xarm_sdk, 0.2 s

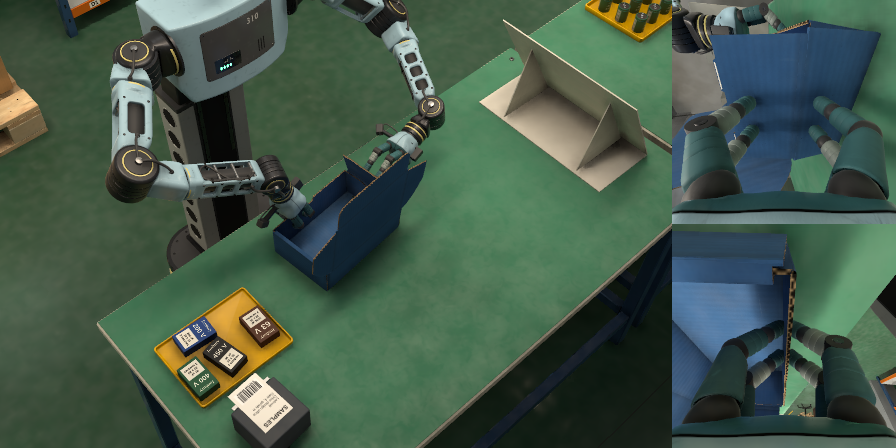R 387 -68 854, 0 31 -95, -99 -14 -4, 0, tips 19 -4 130, 19 8 130, -19 7 130, -19 -5 130. L 449 125 902, 13 -95 -27, -4 27 -96, 59, tips 19 38 131, 19 -37 131, -19 -38 131, -19 38 131. Base. Camera 1423 -817 2500, -46 39 -80, 65 76 -1
right.set_servo_cartesian([386.7, -67.7, 853.8, -177.6, 17.8, -81.5])
right.set_gripper_position(0)
right.move_thumb(18.8, -4.3, 130.1)
right.move_index(18.6, 7.7, 130.4)
right.move_middle(-18.6, 7.4, 129.7)
right.move_ring(-18.6, -4.9, 129.8)
left.set_servo_cartesian([449.5, 125.1, 902.5, -105.9, -0.3, -172.1])
left.set_gripper_position(447)
left.move_thumb(19.0, 38.0, 130.6)
left.move_index(18.6, -37.0, 131.0)
left.move_middle(-18.6, -37.5, 131.1)
left.move_ring(-18.6, 37.8, 131.0)
base.move(0.0, 0.0, 0.0)

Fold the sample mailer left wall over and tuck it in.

right.set_servo_cartesian([386.6, -67.5, 850.4, -177.8, 17.7, -81.4])
right.move_thumb(18.8, 19.6, 115.0)
right.move_index(18.6, -29.1, 100.5)
right.move_middle(-18.6, -26.3, 104.5)
right.move_ring(-18.6, 25.1, 108.8)
left.set_servo_cartesian([449.9, 124.8, 902.3, -106.0, -0.3, -172.1])
left.set_gripper_position(462)
left.move_index(18.6, -39.0, 131.0)
left.move_middle(-18.6, -37.9, 131.1)
left.move_ring(-18.6, 38.2, 131.0)
base.move(0.0, 0.1, 0.0)
